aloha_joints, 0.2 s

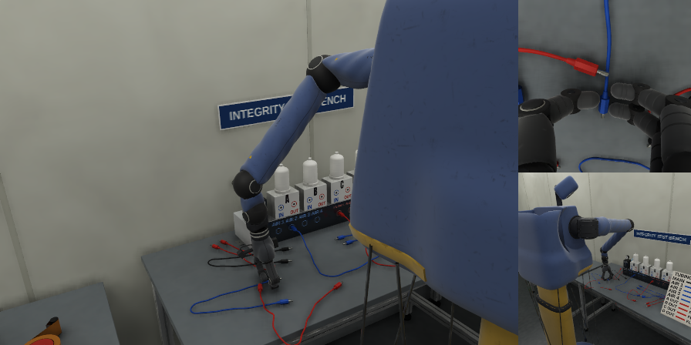R joints 86 1 -133 91 -55 -3 -162, 628 45 4, -4 -13 -99, 95 -31 0, 13, tips 0 -18 159, 15 17 159, -15 17 160. Torso joints 935. Base. Camera -361 719 799, 79 -52 -32, -57 -82 -6
[1.498, 0.016, -2.325, 1.590, -0.952, -0.048, -2.823, 0.08, 0.000, -0.018, 0.159, 0.015, 0.017, 0.159, -0.015, 0.017, 0.160, 0.935, 0.000, 0.000, 0.000]

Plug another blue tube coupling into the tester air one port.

[1.497, 0.014, -2.326, 1.588, -0.954, -0.045, -2.825, 0.04, 0.000, -0.016, 0.159, 0.015, 0.013, 0.160, -0.015, 0.012, 0.160, 0.935, 0.000, 0.000, 0.000]
